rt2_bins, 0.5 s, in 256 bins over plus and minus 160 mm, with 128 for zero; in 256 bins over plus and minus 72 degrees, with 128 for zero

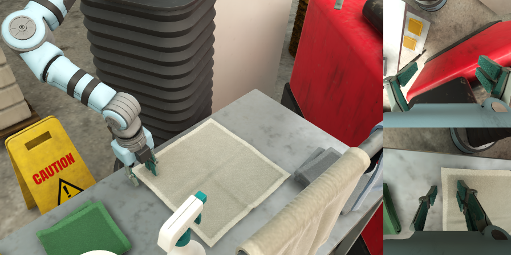R 224 -464 25, 3 10 -99, 36 93 10, 44. L 552 212 263, 0 0 -100, 0 100 0, 120. Camera 569 -896 714, -31 65 -70, 91 42 -1

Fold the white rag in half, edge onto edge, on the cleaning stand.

0 128 128 127 128 128 128 185 128 128 128 128 128 128 0
